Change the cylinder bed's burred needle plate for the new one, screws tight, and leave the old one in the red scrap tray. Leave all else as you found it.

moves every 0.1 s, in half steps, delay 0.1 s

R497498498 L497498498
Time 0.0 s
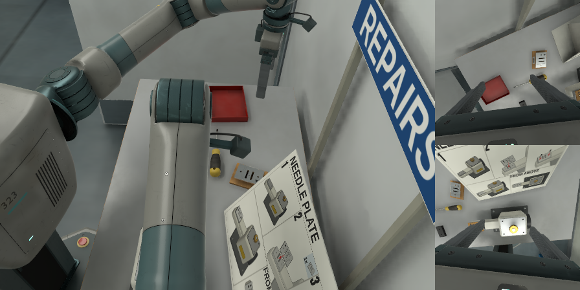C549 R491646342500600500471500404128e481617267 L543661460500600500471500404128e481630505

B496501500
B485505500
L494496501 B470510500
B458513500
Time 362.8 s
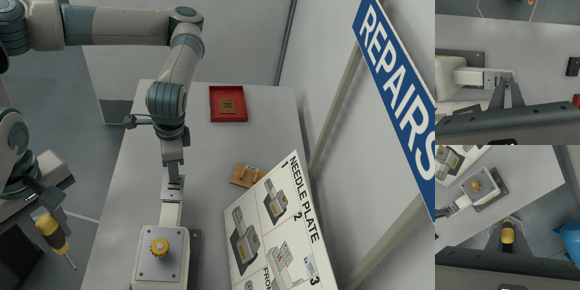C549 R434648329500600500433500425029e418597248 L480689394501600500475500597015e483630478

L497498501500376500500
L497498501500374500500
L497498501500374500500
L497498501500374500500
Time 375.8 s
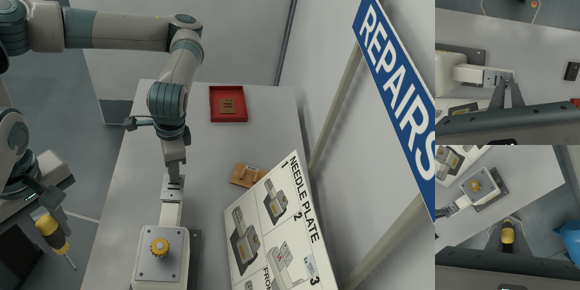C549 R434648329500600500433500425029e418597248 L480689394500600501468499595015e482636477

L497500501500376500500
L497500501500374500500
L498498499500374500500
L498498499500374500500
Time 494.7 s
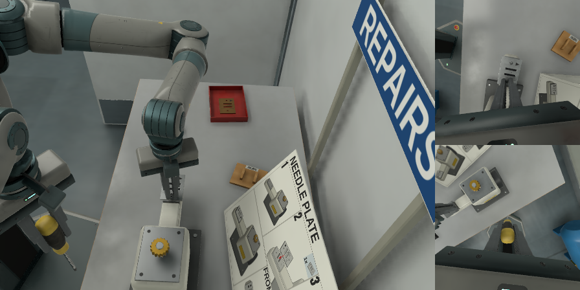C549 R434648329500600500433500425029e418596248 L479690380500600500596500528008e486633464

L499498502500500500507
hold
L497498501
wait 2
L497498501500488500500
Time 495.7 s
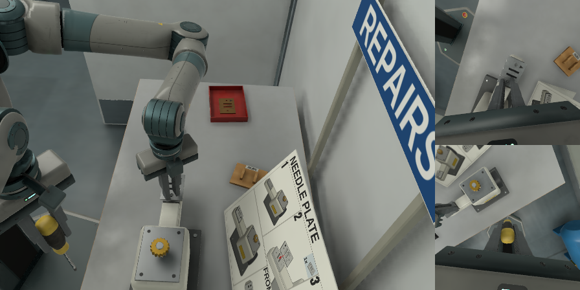C549 R434648329500600500433500425029e418596248 L479690380500600500582500557015e486633464

L499498502501376498500
L497498501501376498500
L498498499500374500500
L498498499500374500500
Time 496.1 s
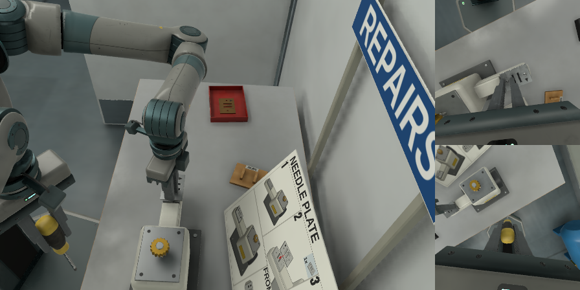C549 R434648329500600500433500425029e418596248 L479690380500600500522500598015e485636463

L499498502500374500500
L497500501500376500500
L497500501500376500500
L497498501501376498500
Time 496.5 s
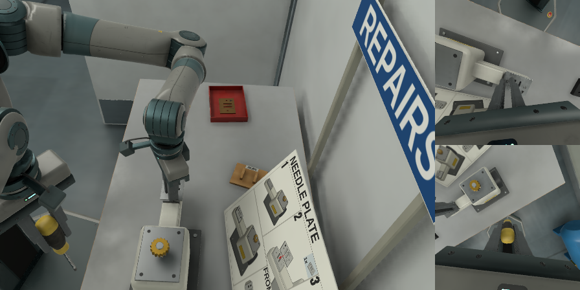C549 R434648329500600500433500425029e418596248 L479690380499600500450500586015e485640463

L497498501501374498500
L497498501500374500500
L499498502500374500500
L499498502500374500500
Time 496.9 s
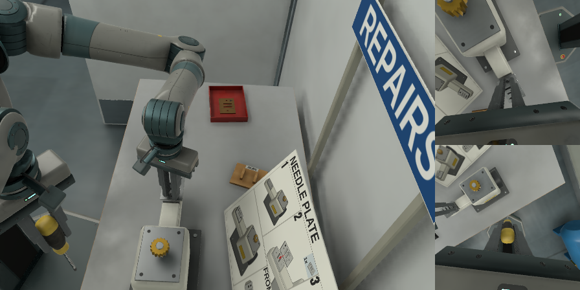C549 R434648329500600500433500425029e418596248 L479690380500600500404500529015e484643462

L497500501500394500500
L499498502500432500500
hold
L500498500
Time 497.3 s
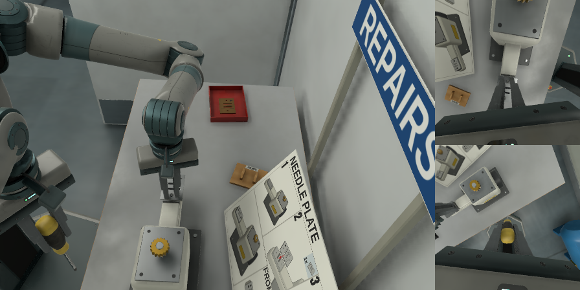C549 R434648329500600500433500425029e418596248 L479690380500600500404500474015e483646461

hold
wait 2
L497498501500500500494
hold
hold
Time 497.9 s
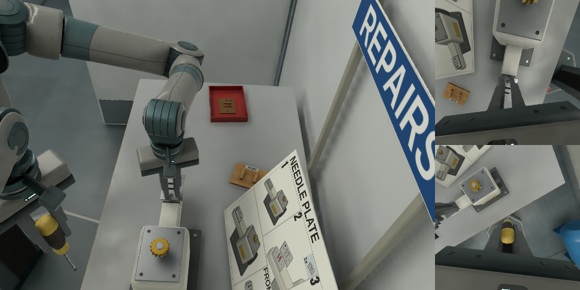C549 R434648329500600500433500425029e418596248 L480690380500600500404500472015e483647461

L497498501500500500497
hold
hold
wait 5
L497498501500516500500
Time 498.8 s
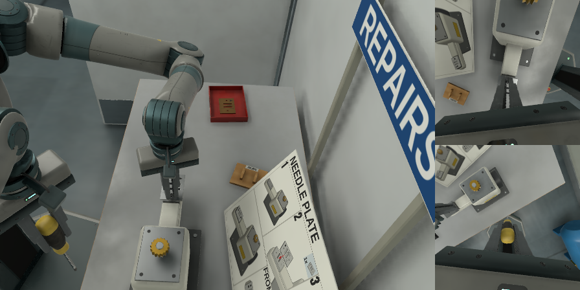C549 R434648329500600500433500425029e418596248 L480690380500600500404500472008e483647461

L497498501500548500500
L497498501500576500500
L497498501500592500500
L499498502500598500500
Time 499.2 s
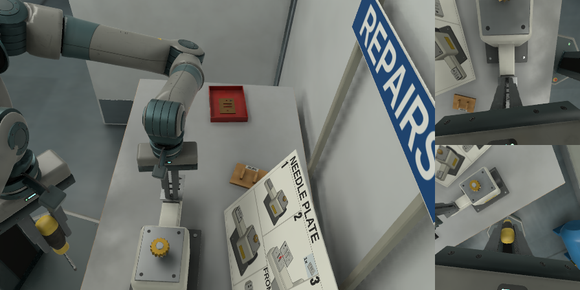C549 R434648329500600500433500425029e418596248 L479690380500600500400500501008e483645461

L499498502500600500500
L499498502500600500500
L499498502500600500500
L499498502500600500500
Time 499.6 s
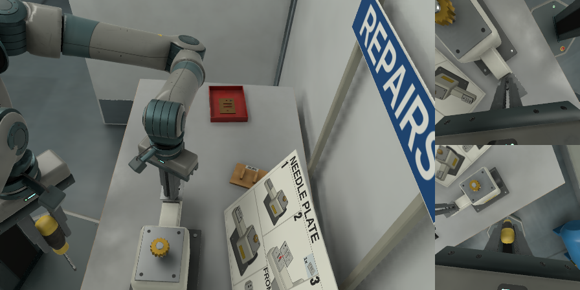C549 R434648329500600500433500425029e418596248 L479690380499600500418499557008e484642462

L499498502500600500500
L497498501500600500500
L497498501498600499500
L497498501498600499500
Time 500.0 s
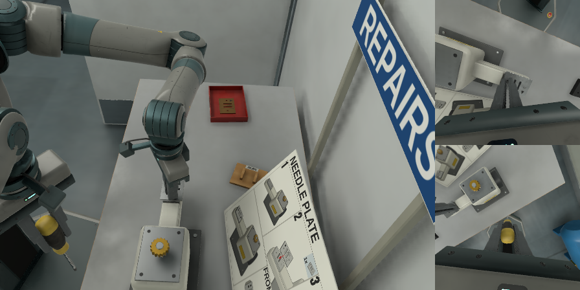C549 R434648329500600500433500425029e418596248 L479690380500600501464499593008e485640463

L497498501500600500500
L497498501500600500500
L499498502500600500500
L499498502500600500500
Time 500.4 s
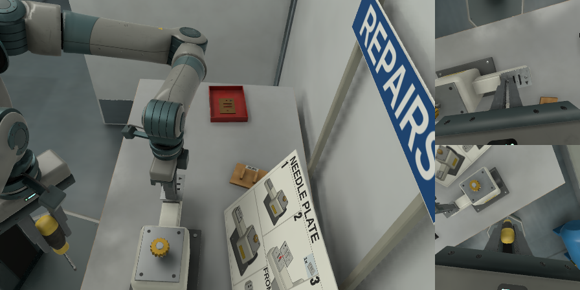C549 R434648329500600500433500425029e418596248 L479690380500600501515499599008e485637463

L499498502500600500500
L499498502500600500500
L499498502500600500500
L499498502500600500500
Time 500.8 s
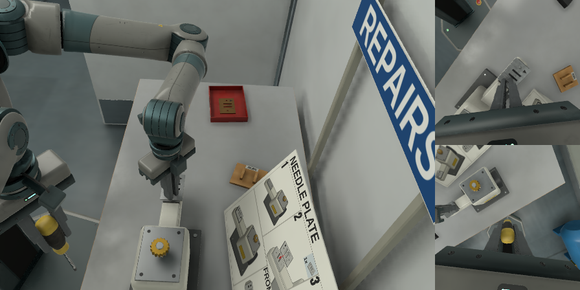C549 R434648329500600500433500425029e418596248 L479690380500600500574500568008e486635464

L499498502500584500500
L499498502500554500500
hold
hold
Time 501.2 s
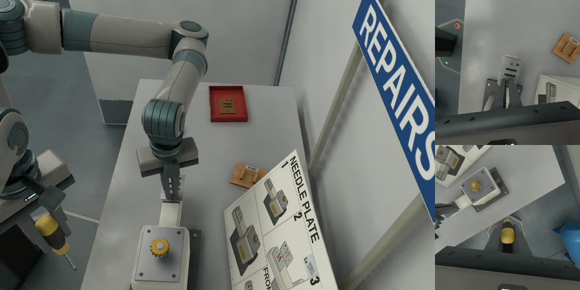C549 R434648329500600500433500425029e418596248 L479690381500600500596500529008e486633464

hold
hold
L499498502500500500507
hold
hold
